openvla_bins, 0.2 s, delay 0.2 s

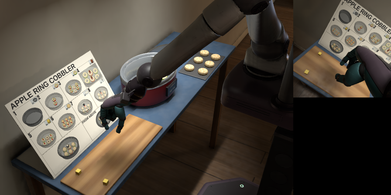R -112 99 1079, -6 89 45, -91 -23 34, 15, tips 14 26 125, 15 68 126, 6 43 74, -10 40 66, -21 39 60. Base. Camera 890, -2 -81 -59

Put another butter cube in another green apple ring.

123 158 126 128 126 128 39 128 128 128 128 128 128 128 128 128 128 128 128 128 128 128 128 128 128
